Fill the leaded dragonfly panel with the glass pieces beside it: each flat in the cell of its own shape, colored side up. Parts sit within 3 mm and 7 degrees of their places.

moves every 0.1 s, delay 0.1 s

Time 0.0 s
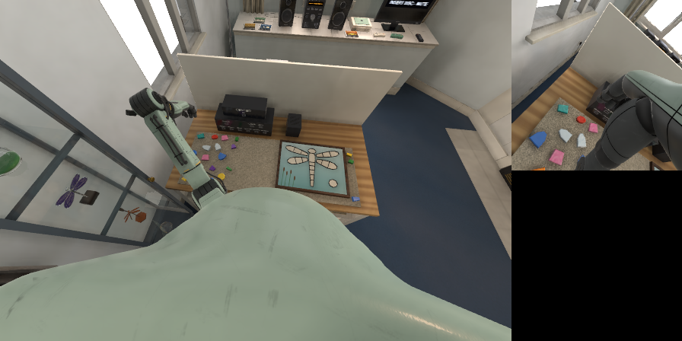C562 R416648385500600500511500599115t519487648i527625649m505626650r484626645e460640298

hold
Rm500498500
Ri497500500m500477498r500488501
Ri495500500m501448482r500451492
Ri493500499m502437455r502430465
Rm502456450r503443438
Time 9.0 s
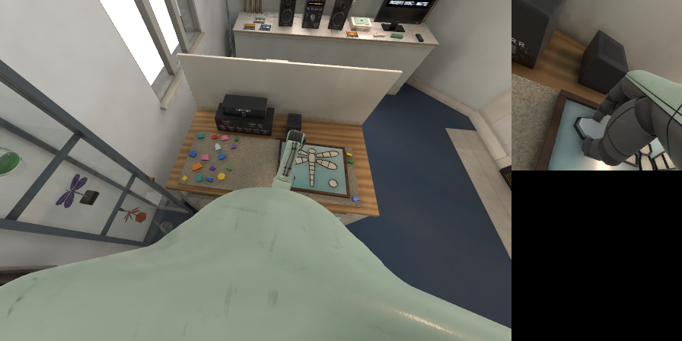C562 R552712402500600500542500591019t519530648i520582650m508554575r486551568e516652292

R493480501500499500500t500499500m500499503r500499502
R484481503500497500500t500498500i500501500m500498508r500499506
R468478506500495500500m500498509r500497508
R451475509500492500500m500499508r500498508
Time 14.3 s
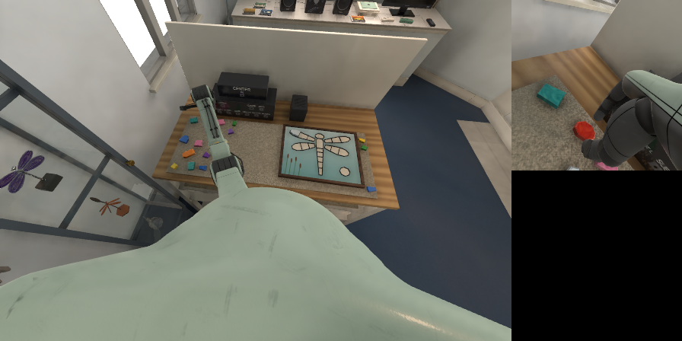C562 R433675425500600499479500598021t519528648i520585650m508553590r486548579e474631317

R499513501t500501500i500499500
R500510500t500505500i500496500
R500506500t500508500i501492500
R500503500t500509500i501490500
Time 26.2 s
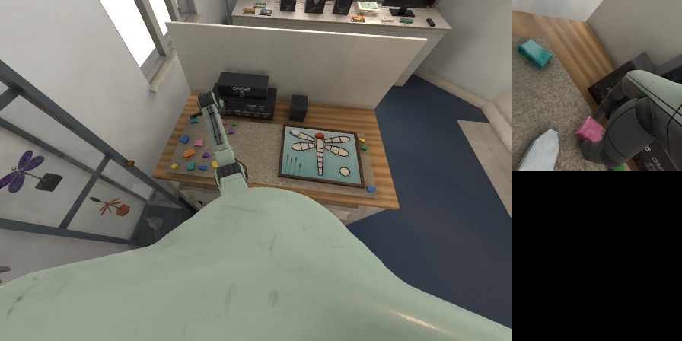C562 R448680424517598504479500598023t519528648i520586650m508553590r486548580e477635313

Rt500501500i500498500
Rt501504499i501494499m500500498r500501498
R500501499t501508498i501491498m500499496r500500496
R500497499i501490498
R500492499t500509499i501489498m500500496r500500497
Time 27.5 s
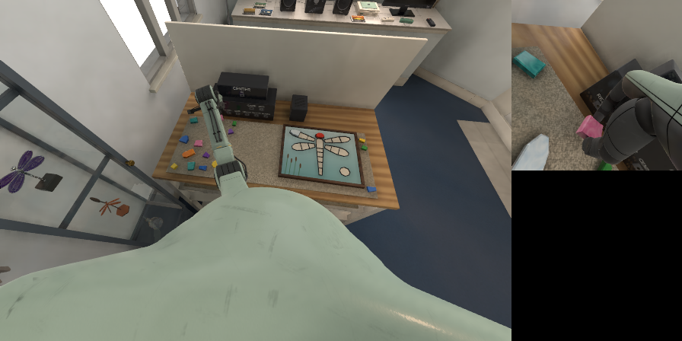C562 R448673424517598504479500598016t519532649i520582650m508552578r486550570e477634314

R518489494500497500500m500502499r500502499
R537487488500493500500
R555490482500490500500r500501499
R565495479499489500500t501510497i501491498
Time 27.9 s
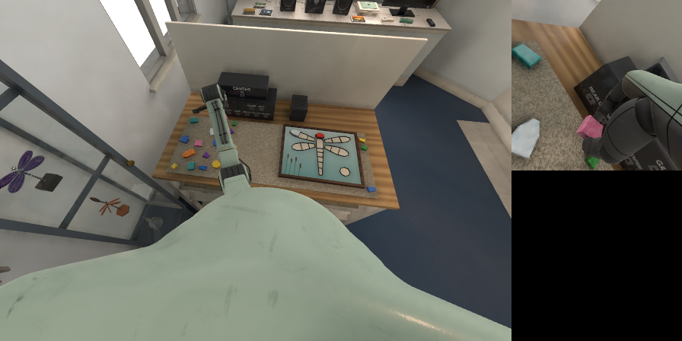C562 R454669422517598505475500597017t519532649i520582650m508554576r486552568e483638312

R568498478499488500500
R567499478499488500500
R567500478499488500500
R568500478499488500500
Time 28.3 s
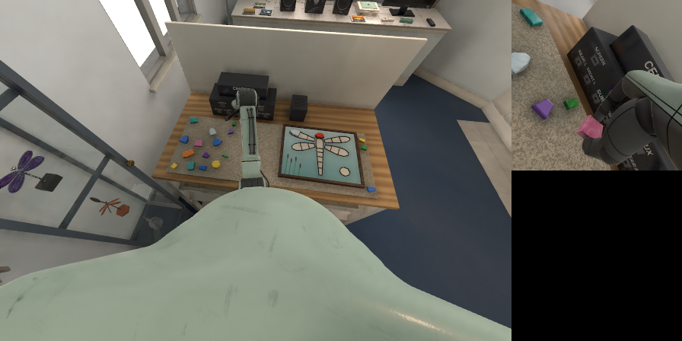C562 R482667413516598508459499591017t520532648i520582650m508554576r486552567e498646304

R569501478499488500500
R569501479499488500500
R568500478499488500500
R568500478499488500500
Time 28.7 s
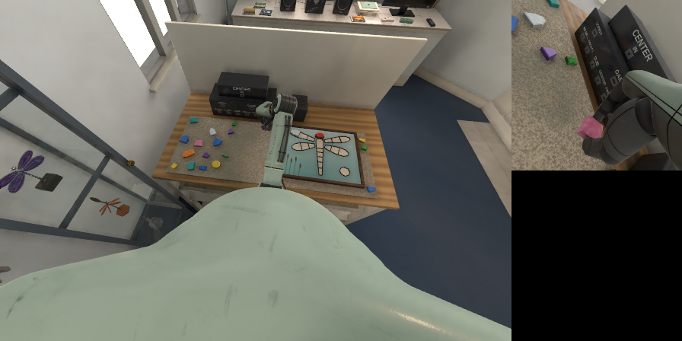C562 R512667404514598511442499582017t520532648i520582650m508554576r486552567e513648300

R568500478499489499500
R568500479499489499500
R568500479499488500500
R568500478499488500500
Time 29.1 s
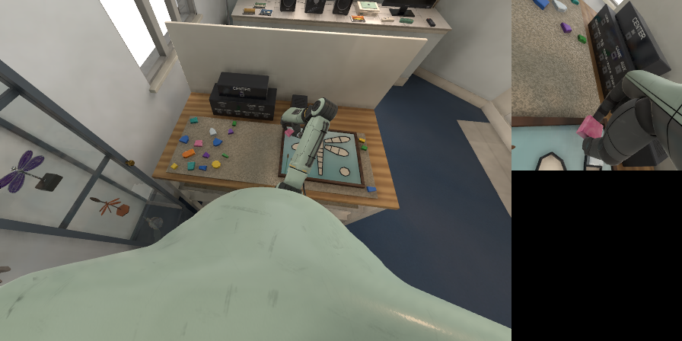C562 R545667393512598514427499568017t520532648i520582650m508554576r486552567e528645299

R568500478499488500500
R567500478499488500500
R566501479499489499500
R558505481499490499500
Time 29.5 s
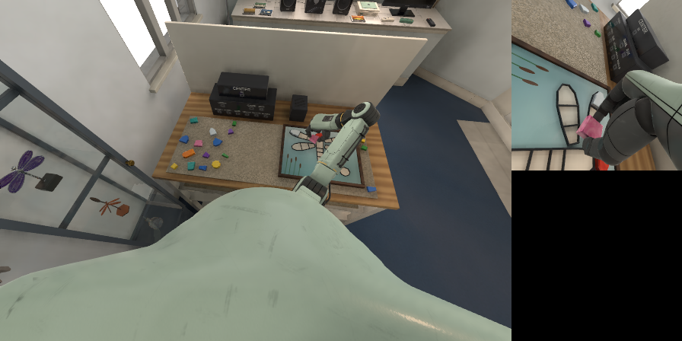C562 R575667384508598515415499553017t520532648i520582650m508554576r486552567e546636300

R550507484500492499500
R537509488500494499500
R522510493499496499500
R510508497
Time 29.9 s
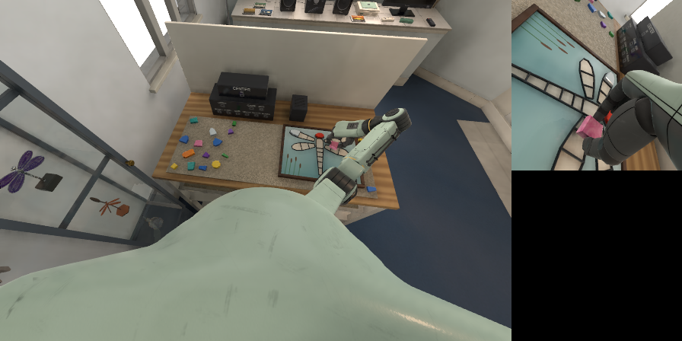C562 R597671377506598516409499541017t520532648i520582650m508554576r486552567e561623301

R503503499
hold
hold
R499501500
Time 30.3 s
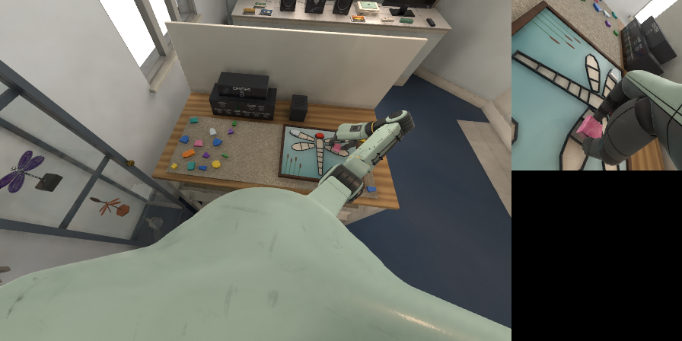C562 R600673376507599516408500540017t520532648i520582650m508554576r486552567e563621302

R499504500
R499506501
R500507501
R500507500
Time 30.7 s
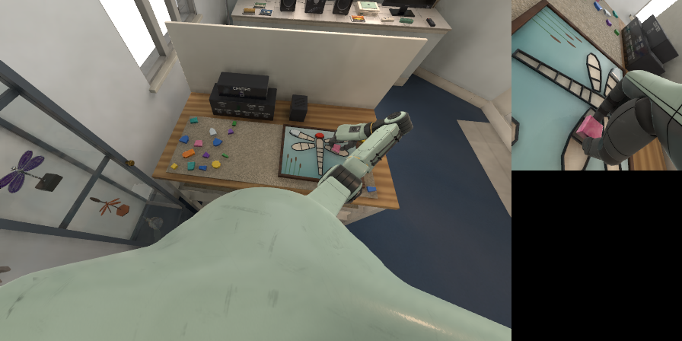C562 R600674376507599515408500540017t520532648i520582650m508554576r486552567e563621302

R500505499
R500504500
R500503500
Rt501507499i501493499
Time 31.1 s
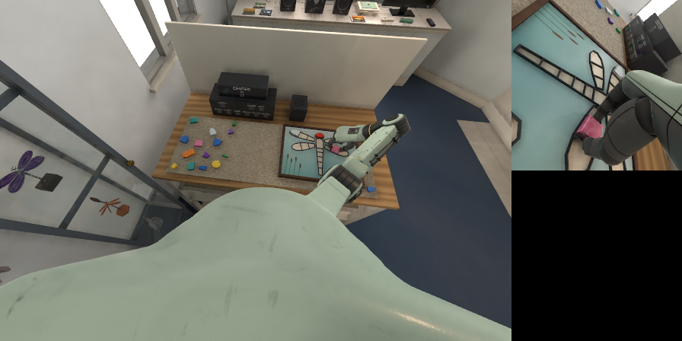C562 R600677376507599515408500540017t520532648i520582650m508554576r486552567e563621302

Rt500502500i500498500
R500500500t500499500i500501500
hold
Rt500499500
Rt500499500i500501500
Rt500498500i500502500
R500498500
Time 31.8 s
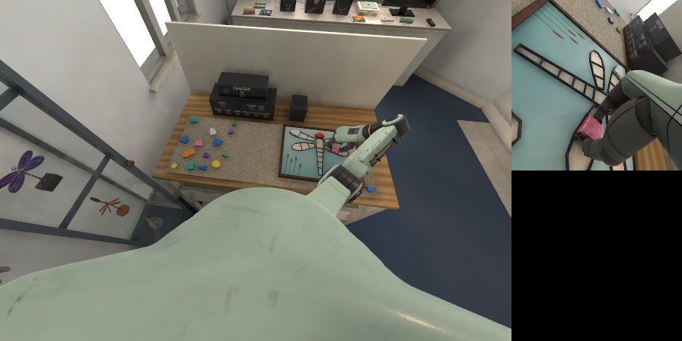C562 R600677376507599516408500540020t519530648i520584650m508554576r486552567e563621302

R500491500
R498484501t501498500m500499505r500498504
R492483502500499500500m500498509r500497507
R482485504t500498500i500501500m500498509r500497508
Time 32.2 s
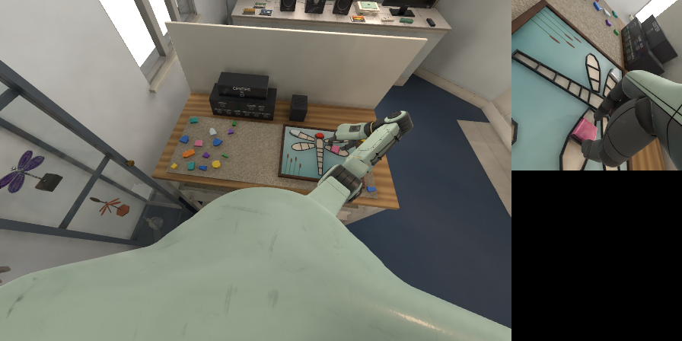C562 R600673376507599516408500540022t519528648i520586650m508554577r486551568e562621302

R462488509499497501500t500495500i500504500m500500507r500499507
R445491514498496501500m500500503r500500505
R435494516498495501500m500500503r500500503
R432497514498495501500
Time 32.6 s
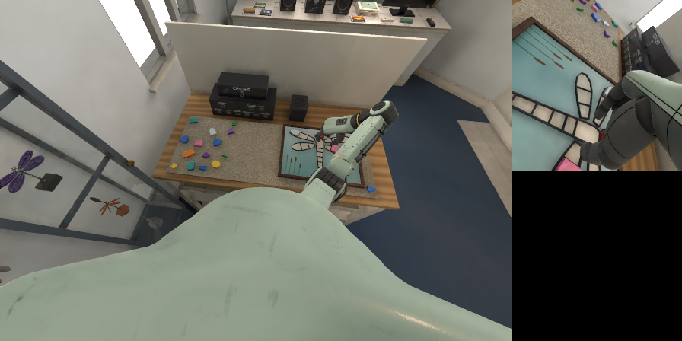C562 R581667380506599514407500536028t520523648i520589650m508552587r486549578e554628303

R432499513498495501500r500500501
R432500513498496502500
R432500511498496502500
R431500510498495501500
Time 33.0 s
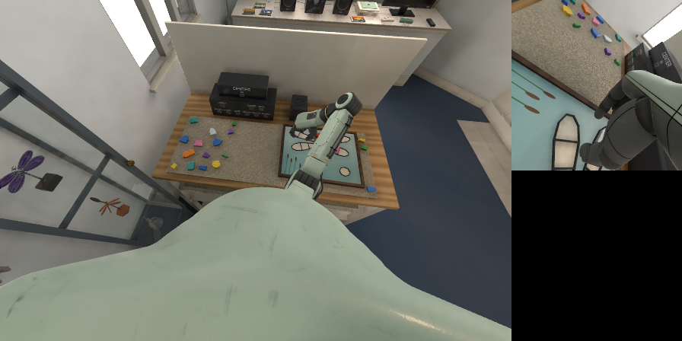C562 R554667385505599512405501530029t520523648i520590650m508552589r486548579e538636305

R431500509498495501500
R431500508498495502500
R431500507498495502500
R431500507498495501500
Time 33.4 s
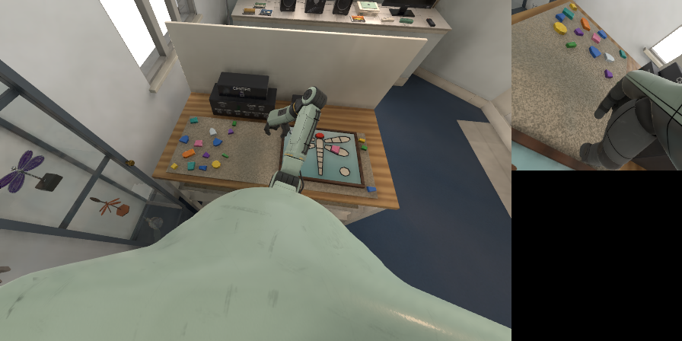C562 R523667389503600509403501523029t520523648i520590650m508552589r486549580e524640307

R431500506498496501500
R431500504499496502500
R432500502499495502500
R432499502498495501500
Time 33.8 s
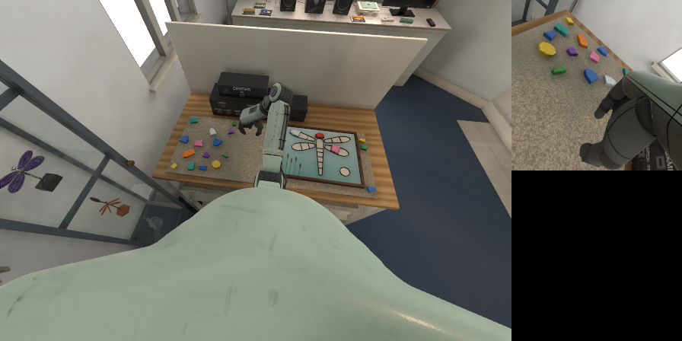C562 R489667391502600506401501515029t520523648i520590650m508552589r486549580e510642309

R431499501498495501500
R430500500499496501500
R430501499498496501500
R432501498498495501500
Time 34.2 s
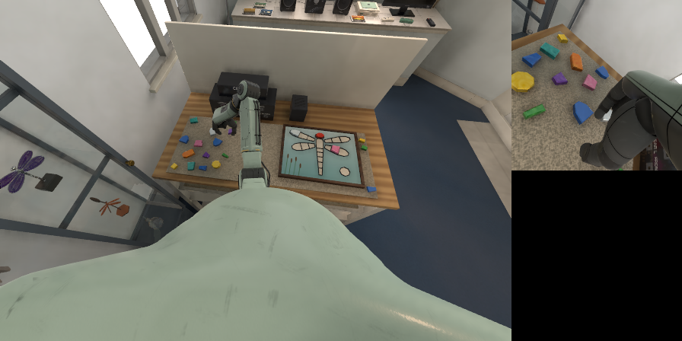C562 R458667391501600503400501508029t520523648i520590650m508552589r486549580e497640312

R436505497499496501500
R444509497499497501500
R462510498500497501500
R481510499
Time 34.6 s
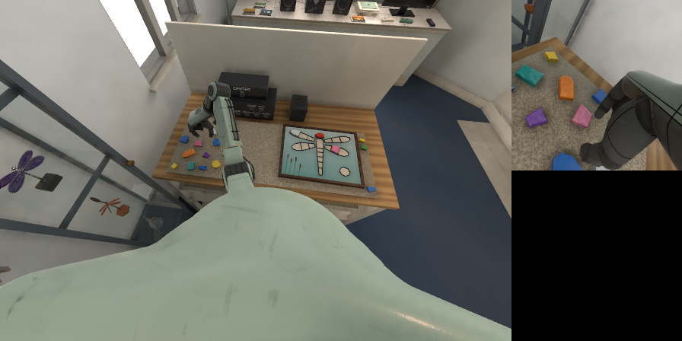C562 R433669390501600500400501503029t520523648i520590650m508552589r486549580e484636314

R493506500
hold
R501500501500500501500
hold
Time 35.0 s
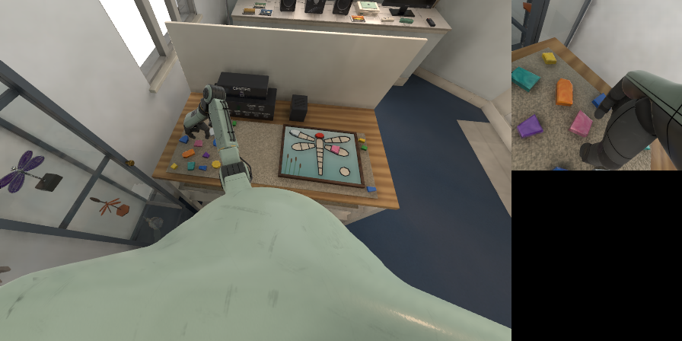C562 R428672389501600500400501501029t520523648i520590650m508552589r486549580e481636314

hold
R494502497
R489505493
R488510493
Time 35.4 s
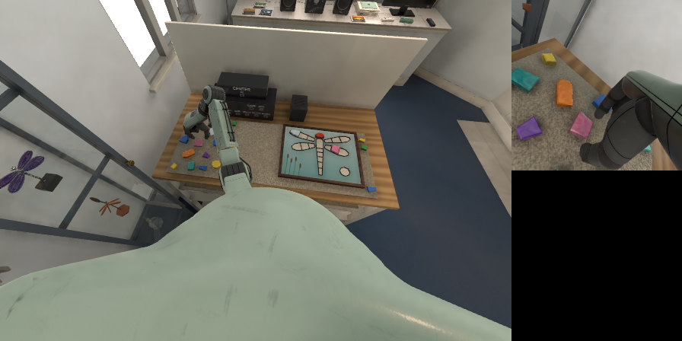C562 R426673389500600500400500501029t520523648i520590650m508552589r486549580e481636314

R490514495500501500500
R495515497
R499513499t500501500i500498500
R500509500t500505500i500495500
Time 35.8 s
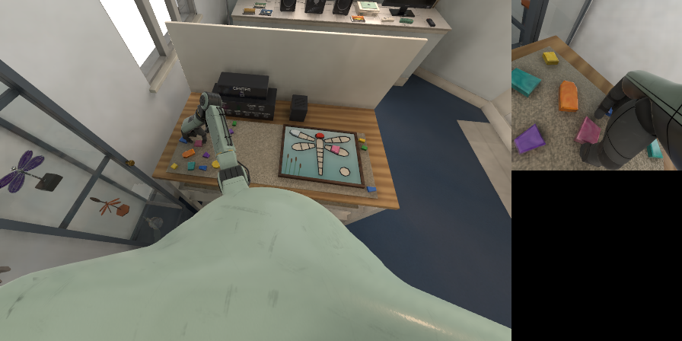C562 R423678387500600500400500502029t520523648i520590650m508552589r486549580e479638311

R500506500t500508500i500492500
Rt500510500i500495500
Rt499503500i500494500
Rt500498500i501497499
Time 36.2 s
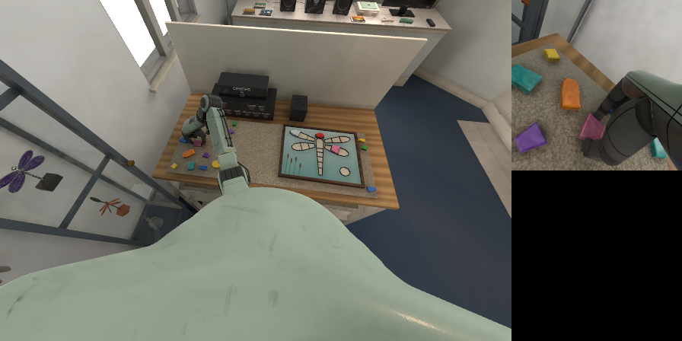C562 R423680387500600500400500502019t520530649i520585650m508552589r486549580e480638311

R501501500t500502499i501493498m500500499r500500499
R501497500t501507499i501490498m500500496r500500496
R501491500t501510498i501490498
R500482500t501507499i501495499m500500496r500500496
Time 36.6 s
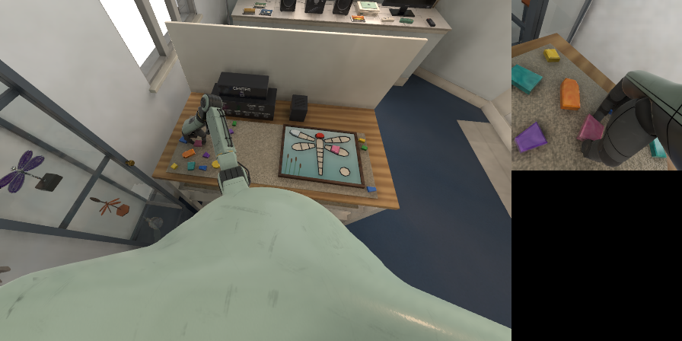C562 R423680387500600500400500502020t519528648i520582650m508552588r486549578e480638311

R500478500t500504500i500498500m500500496r500500497
R500485500i500497500m500500496r500500497
Rt501504499r500501497
Rt501505499i501494499m500501498
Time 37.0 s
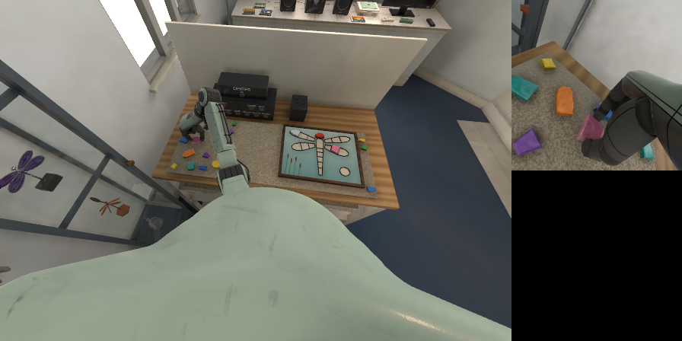C562 R423673387500600500400500502020t520529649i520583650m509552582r487549573e479637312

hold
R501498500
R508493499500502500500
R518488499500505500500
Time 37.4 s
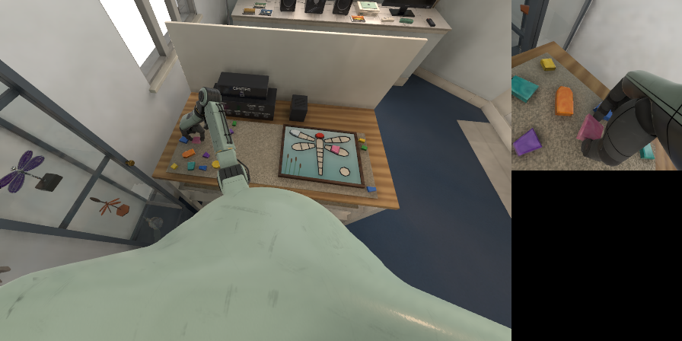C562 R423672387500600500400500502020t520529649i520583650m508553580r486550571e479637312

R538488499500511500500
R556490498500516500500t500507499i500493499
R566495497499519500500t500506499i500494499
R568498497499520500500t500507499i501493499r500501499
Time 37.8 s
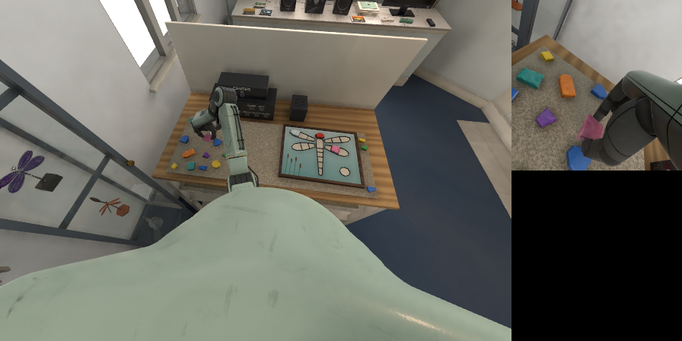C562 R442667386500600501402500521020t520529649i520583650m508553580r486550571e487642308

R568500497500520500500t500508498i501492498m500500499
R568501498500520499500t501509498i501491498m500500497r500501498
R569501498499520499500t501510498i501490498r500501498
R569501498499520499500t501511498i501489498m500501498r500501498
